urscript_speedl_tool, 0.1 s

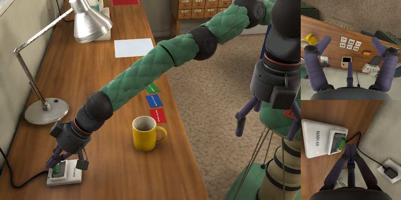R -297 640 545, -65 73 -19, -26 -45 -85, 2. L 232 398 435, 0 100 0, 79 0 -61, 102. Camera 704, 0 60 80, 100 1 0

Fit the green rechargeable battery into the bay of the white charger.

speedl(in_tool([0.001, 0.001, -0.008, 0.00, 0.00, 0.00]), a=5) # right
rq_move(255) # right
speedl(in_tool([0.000, -0.001, 0.000, 0.00, 0.00, 0.00]), a=5) # left
rq_move(0) # left
